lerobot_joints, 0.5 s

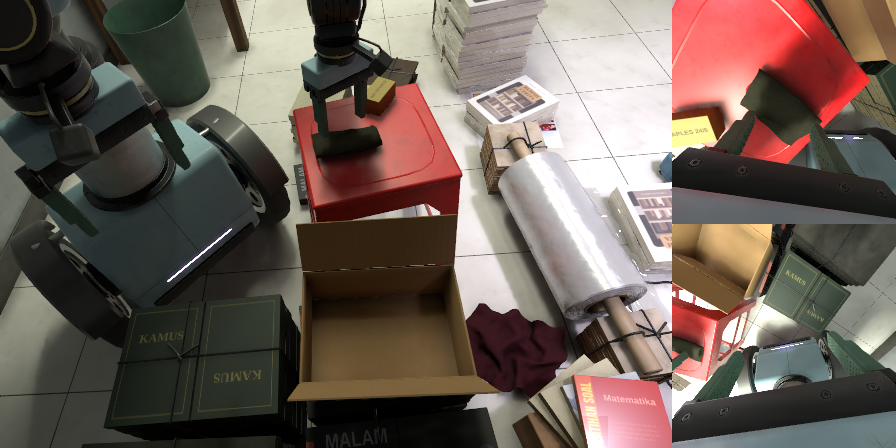R joints 101 19 -111 108 -85 71 -94, 380 -41 652, 0 0 -100, 0 -100 0, 110. L joints 11 55 -34 113 54 -82 29, 341 312 479, 4 -10 -99, -14 -99 9, 73. Torso joints 8. Camera 767 -70 979, -46 35 -82, 72 69 -11
{"right_j1.pos": 101.2, "right_j2.pos": 19.3, "right_j3.pos": -111.0, "right_j4.pos": 107.8, "right_j5.pos": -84.9, "right_j6.pos": 70.5, "right_j7.pos": -94.3, "right_grip.pos": 100, "left_j1.pos": 11.2, "left_j2.pos": 55.3, "left_j3.pos": -33.5, "left_j4.pos": 112.7, "left_j5.pos": 54.2, "left_j6.pos": -82.1, "left_j7.pos": 29.3, "left_grip.pos": 66, "t1.pos": 8.4}

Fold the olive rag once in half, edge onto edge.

{"right_j1.pos": 101.2, "right_j2.pos": 19.3, "right_j3.pos": -111.0, "right_j4.pos": 107.8, "right_j5.pos": -84.9, "right_j6.pos": 70.5, "right_j7.pos": -94.3, "right_grip.pos": 100, "left_j1.pos": 20.7, "left_j2.pos": 52.3, "left_j3.pos": -42.7, "left_j4.pos": 110.2, "left_j5.pos": 51.5, "left_j6.pos": -87.8, "left_j7.pos": 5.5, "left_grip.pos": 78, "t1.pos": 8.4}
